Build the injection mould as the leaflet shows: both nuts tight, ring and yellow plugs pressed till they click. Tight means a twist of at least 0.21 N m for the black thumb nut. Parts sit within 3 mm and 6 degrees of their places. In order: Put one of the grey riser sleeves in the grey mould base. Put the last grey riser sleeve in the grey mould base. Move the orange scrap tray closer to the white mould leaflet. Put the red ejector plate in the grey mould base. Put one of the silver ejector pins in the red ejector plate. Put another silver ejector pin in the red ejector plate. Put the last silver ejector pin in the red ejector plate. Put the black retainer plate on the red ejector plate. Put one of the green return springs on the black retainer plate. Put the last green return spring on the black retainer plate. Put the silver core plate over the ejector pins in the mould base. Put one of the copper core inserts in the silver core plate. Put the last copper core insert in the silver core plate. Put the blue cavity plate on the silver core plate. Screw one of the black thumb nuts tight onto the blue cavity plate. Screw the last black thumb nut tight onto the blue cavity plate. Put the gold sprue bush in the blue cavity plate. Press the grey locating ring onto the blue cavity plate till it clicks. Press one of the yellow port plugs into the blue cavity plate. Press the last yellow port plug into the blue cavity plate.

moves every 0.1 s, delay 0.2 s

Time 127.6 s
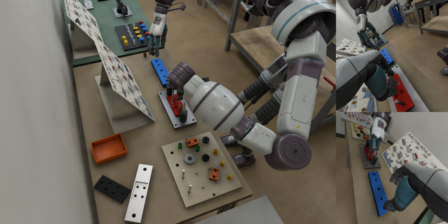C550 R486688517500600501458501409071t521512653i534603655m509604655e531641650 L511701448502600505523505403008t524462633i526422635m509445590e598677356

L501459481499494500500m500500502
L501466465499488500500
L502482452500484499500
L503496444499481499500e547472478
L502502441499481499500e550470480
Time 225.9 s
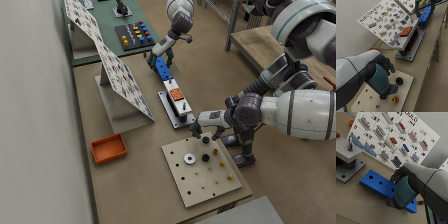C550 R490709507500600500406500465050t522523653i533593655m509593654e519656633 L540704392500600500596500471042t521473653i534411655m509411654e665614345

hold
R501484500e497490498
R501469499e495484498
R501452498e493476498
R502446496e490473493
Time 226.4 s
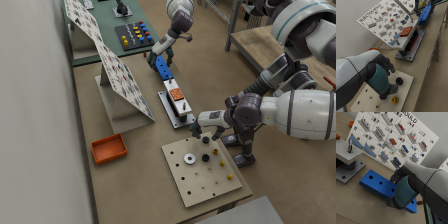C550 R490704507500600500406500465050t522523653i533593655m509593654e518654632 L539704392500600500596500471042t521473653i534411655m509411654e665614345

R503441492e487471489
R505444486e484473482
R508458472e477480467
R512475458e471488453
R515490447e469496442
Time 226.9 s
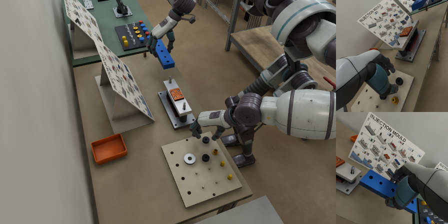C550 R492679501500600499406500465050t522523653i533593655m509593654e512641625 L540704392500600500596500471042t521473653i534411655m509411654e665614345

R516496444e472498438
R516499443e475499438
R517500444e479500438
R517499445500500499500e483500438
R517499446e487499439
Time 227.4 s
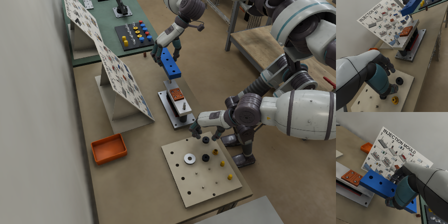C550 R499678474501600500406501465050t522523653i533593655m509593654e499641595 L540704392500600500596499471042t521473653i534411655m509411654e665614345

R515500448e491499443
R514500453500499500500e494499449
R512499461e497499458
R510501470t502536490i499481496m500482495e499500466
R506500480e500500478
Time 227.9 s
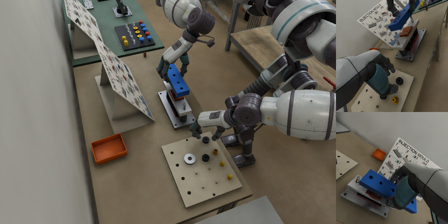C550 R507679449502600501406502465050t522523653i533593655m509593654e495641567 L540704392500600500596500471042t521473653i534411655m509411654e665614345

R504503488e500502487
R502501494e500502495
Re500500499
hold
hold
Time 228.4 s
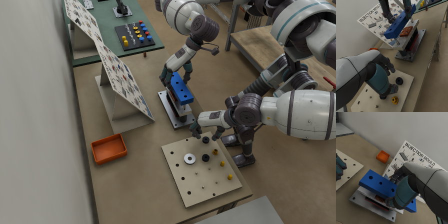C550 R509680443502600501406502465050t521523653i534593655m510593655e495641560 L539704392500600500596500471042t521473653i534411655m509411654e665614345

hold
R501500501500501501500
R502502501501502502500
R502505500
R501506499500501501500
R500510500
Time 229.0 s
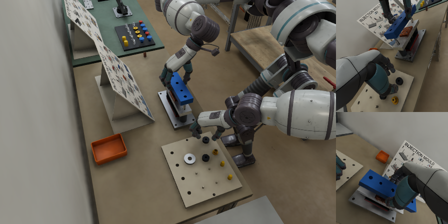C550 R509682443500600501406500466050t521523653i534593655m510593655e495642559 L540704392500600500596500471042t521473653i534411655m509411654e665614345

R500512500
R501511501
R501509500
R501507500e500502501
R500507500e500502500
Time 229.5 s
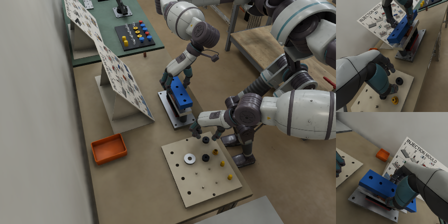C550 R509688443500600501406500467050t521523653i534593655m510593655e495646560 L539704392500600500596500471042t521473653i534411655m509411654e665614345

R500506500e500502501
R500506501e501504501
R501503500e500501500
Rt504536490m499481494
hold
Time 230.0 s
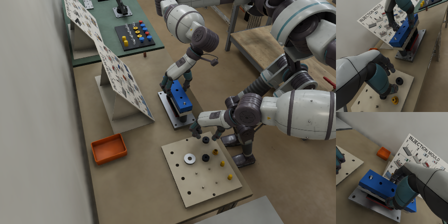C550 R509692443500600501406500467050t521523653i534593655m510593655e495647560 L540704392500600500596500471042t521473653i534411655m509411654e665614345

hold
hold
hold
R500500501t503528494i498486498m499485496
R500501501t501510499i499495500m500495499
Rt500499500i500501500m500501500
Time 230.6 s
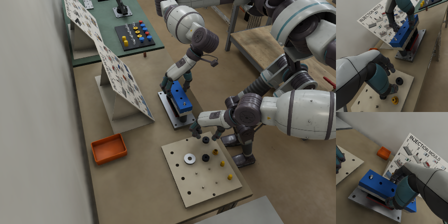C550 R509693443500600501406500467050t521523653i534593655m510593655e495647560 L540704392500600500596500471042t521473653i534411655m509411654e665614345

hold
Rm500501500
Rt500500499i500501500
Rt500498500i500503500m500502500
Rt500493500i500507500m500506500
Rt500491500i499508500m499509499
Rt500495500i499505500m499505499
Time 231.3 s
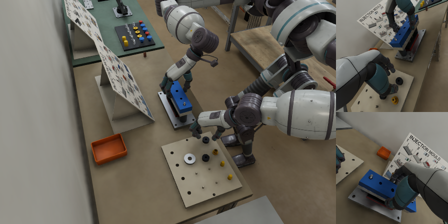C550 R509693443500600501406500467056t521520653i534597655m510597655e495648560 L540704392500600500596500471042t521473653i534411655m509411654e665614345

R500492500i499500500m499501499 L501508503
R500480500t500501500 L503520507t500498500i500501500
R497474511500496500500i500499500 L504526508500500499500t500495500i500504500m500503500
R492479530501491500500e499486541 L503522505t500492500i500508500m500507500
R486487547500486500500e503490566 L501513502t500490500i500510500m500510500
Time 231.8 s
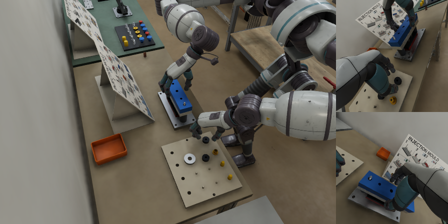C550 R509688443499600501406500466068t521514653i533601655m509602654e495645562 L540709394500600500596500471041t521472653i534412655m509411654e663616345

R484494555500484499500e508496578 L500505502t500495500i500506500m500510500
R483500557500483499500e514501582 Lt500496500i499505500m500505500
R483501555500484499500e520502580 Lt500499500i499501500m500499500
R484501554500484499500e525501578 Lt502485496i499507498m500504498
R484501554500483499500e530499576 Lt503474491i498512496m500510495
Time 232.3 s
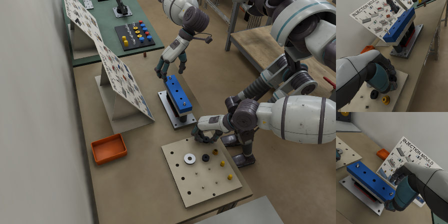C550 R502683467499600501417500444067t521514653i533602655m509602654e499642597 L541714394501600500596499471023t521464654i534422655m509421655e662617344

R484502555500483499500e533499572 L500501500t502480493i499510496m500509496
R483501555500484499500e536498567 Lt502484495i499510497
R484502555500484499500e538498561 Lt501486496m499509497
R483501554499483499500e541496558 Lt502484496
R484502552500484499500
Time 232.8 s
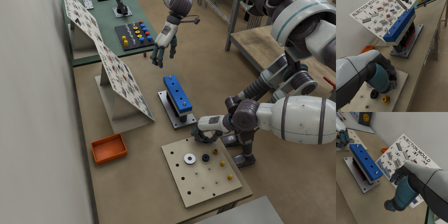C550 R494684494499600501436500423067t521514653i533602655m509602654e516642632 L541714394501600500596499471019t521461652i534423654m509421654e662617344

R485503548500486500500 Lm500507498
R489509537500489499500
R492512523500493499500 Lt502486496i498508498m500506498
R496510510 Lt502488497i498507498m500506498
Lt502489497m500505498
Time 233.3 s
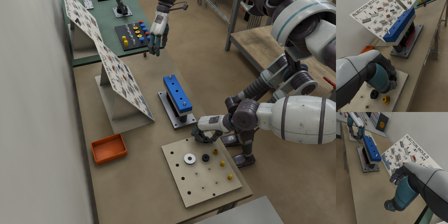C550 R487686516500600499457499410067t521514653i533602655m509602654e531642650 L541714394501600500596499471018t521461653i534423654m509422654e662617344

R500502500 Lt501490497i499506498
Lm500504498
Lt501490498
L500498500
L500492500t502488497i498507498m500505498
